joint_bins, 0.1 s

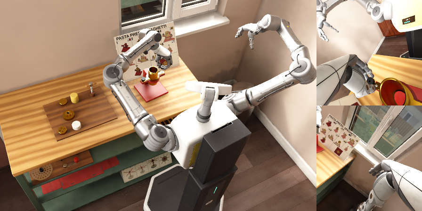R joints 42 147 -51 101 -31 55 155, 384 -545 347, 0 0 -100, 100 0 0, 104, tips 9 -10 133, 25 112 135, 7 113 135, -11 113 131. L joints 100 32 -67 84 133 -77 -54, 557 -97 190, 0 0 -100, 62 79 0, 18, tips 15 -32 134, 26 -65 135, 7 -68 135, -11 -47 60. Torso joints 580. Base. Camera -575 711 1554, 51 -36 -78, -51 -86 6

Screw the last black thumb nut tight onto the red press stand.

128 128 128 128 128 128 128 255 128 128 128 128 128 128 128 128 128 128 128 128 127 128 128 130 127 129 128 8 128 128 128 128 128 128 128 128 128 128 128 128 128 128 128 128
